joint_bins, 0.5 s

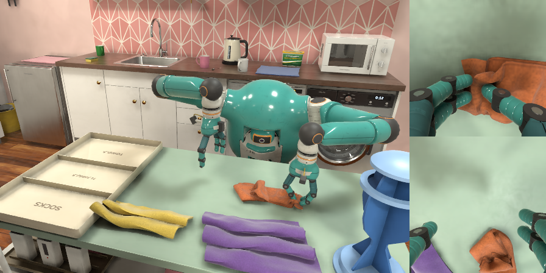R joints 141 63 -82 90 -67 99 75, 538 -134 927, -2 1 -100, -96 26 3, 100, tips 0 -59 146, 12 58 147, -12 58 147. L joints 120 67 -71 98 -81 93 -38, 548 168 818, 0 -3 -100, -12 -99 3, 10, tips 0 13 144, 12 -14 146, -12 -14 146. Torso joints 279. Base. Camera 1424 93 1408, -88 -25 -41, -28 96 1

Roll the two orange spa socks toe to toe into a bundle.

128 128 128 128 128 128 128 203 128 128 128 128 128 128 128 128 128 129 126 128 128 128 128 130 1 128 110 119 128 142 122 128 142 122 128 128 128 128
